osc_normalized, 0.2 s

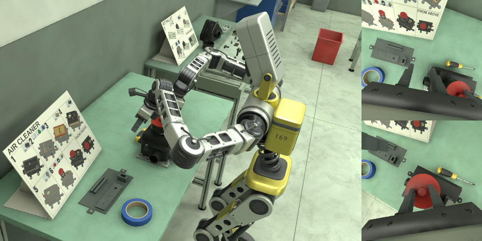R 415 137 193, 31 27 -91, 65 -76 0, 36. L 460 278 223, 41 3 -91, 8 -100 0, 41. Base. Camera -61 1363 1075, 25 -79 -56, -92 -38 11

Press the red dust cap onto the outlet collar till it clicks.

[0.003, 0.003, -0.001, 0.000, 0.000, 0.000, 0.35, 0.000, 0.000, 0.000, 0.000, 0.000, 0.000, 0.26, 0.000, 0.000, 0.000]
